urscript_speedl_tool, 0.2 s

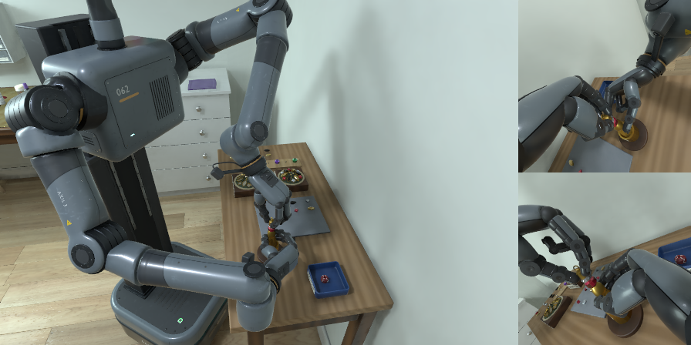R 34 603 530, -28 26 93, 96 0 29, 16, tips 17 29 124, 25 60 125, 6 62 124, -14 43 56. L 28 543 534, 1 100 0, -83 0 55, 4, tips 17 -37 123, 24 -58 124, 6 -56 124, -14 -43 57. Base. Camera 1441, 0 59 81, 100 0 0

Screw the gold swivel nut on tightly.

speedl(in_tool([0.000, 0.000, 0.000, 0.00, 0.00, 0.00]), a=5) # right
rq_move(252) # right
set_thumb([0.000, 0.000, 0.000]) # right
set_index([0.000, 0.000, 0.000]) # right
set_middle([0.000, 0.000, 0.000]) # right
set_ring([0.000, 0.000, 0.000]) # right
speedl(in_tool([-0.002, 0.004, 0.000, -0.01, 0.03, 1.07]), a=5) # left
rq_move(255) # left
set_thumb([0.000, 0.000, 0.000]) # left
set_index([0.000, 0.000, 0.000]) # left
set_middle([0.000, 0.000, 0.000]) # left
set_ring([0.000, 0.000, 0.000]) # left
set_base([0.000, 0.000, 0.00])
